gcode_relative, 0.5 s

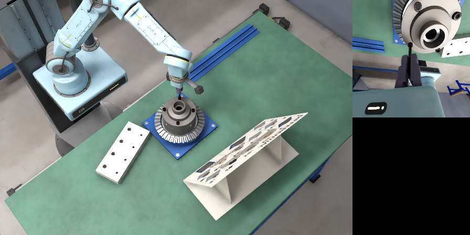R 525 235 185, -1 0 -100, 38 -92 0, 5. Base. Camera 1176 -290 1453, -39 30 -87, 66 75 -4

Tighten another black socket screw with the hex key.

G91 G1 X-2.0 Y-0.9 Z-0.1 A0.0 B-0.5 C-36.4 S0.0
